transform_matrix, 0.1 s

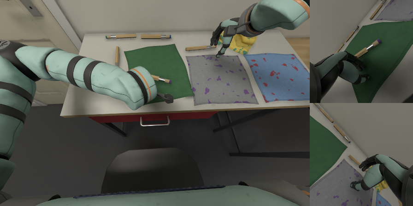R 508 -239 967, 0 0 -100, 100 0 0, 45, tips 13 11 105, 18 68 105, 3 68 105. L 412 8 862, 0 0 -100, -100 3 0, 19, tips 13 -23 104, 18 -55 105, 4 -55 105. Base. Head -3 52. Camera 189 -6 1243, 41 -3 -91, -6 -100 1
right matrix: 0.000 1.000 -0.002 0.508 1.000 0.000 0.001 -0.239 0.001 -0.002 -1.000 0.967; gripper: 0.045; thumb: 0.013 0.011 0.105; index: 0.018 0.068 0.105; middle: 0.003 0.068 0.105
left matrix: -0.034 -0.999 -0.001 0.412 -0.999 0.034 -0.001 0.008 0.001 0.001 -1.000 0.862; gripper: 0.019; thumb: 0.013 -0.023 0.104; index: 0.018 -0.055 0.105; middle: 0.004 -0.055 0.105
base: 0.000 0.000 0.000
head: -0.058 0.902

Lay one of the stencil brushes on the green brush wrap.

right matrix: 0.000 1.000 -0.003 0.508 1.000 0.000 0.000 -0.238 0.000 -0.003 -1.000 0.967; thumb: 0.012 0.010 0.104
left matrix: -0.065 -0.998 -0.001 0.414 -0.998 0.065 0.000 0.015 0.000 0.001 -1.000 0.861; gripper: 0.020; thumb: 0.012 -0.023 0.105; index: 0.018 -0.055 0.106; middle: 0.004 -0.055 0.106
base: 0.000 0.000 0.001
